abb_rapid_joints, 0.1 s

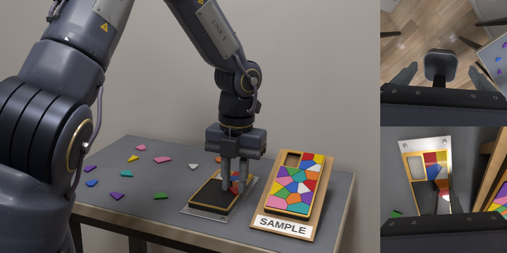R joints 32 28 -42 104 19 36 -34, 228 -566 30, 0 0 -100, -72 -69 0, 23. L joints -39 35 -5 82 -14 75 39, 446 -7 251, 0 0 -100, 0 -100 0, 110. Torso joints 505. Base. Camera -485 -191 437, 88 -35 -33, -37 -93 0
T_ROB_R: MoveAbsJ [31.6,28.2,-42.2,104.2,18.7,36.3,-34.2], vmax, fine, tool0;
T_ROB_R: g_MoveTo 22.9;
T_ROB_L: MoveAbsJ [-38.5,34.7,-5.1,82.4,-14.1,75.0,39.1], vmax, fine, tool0;
T_ROB_L: g_MoveTo 110.0;
Set_torso [504.7];
Set_base [0.0,0.0,0.0];

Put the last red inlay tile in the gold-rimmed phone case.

T_ROB_R: g_MoveTo 37.9;
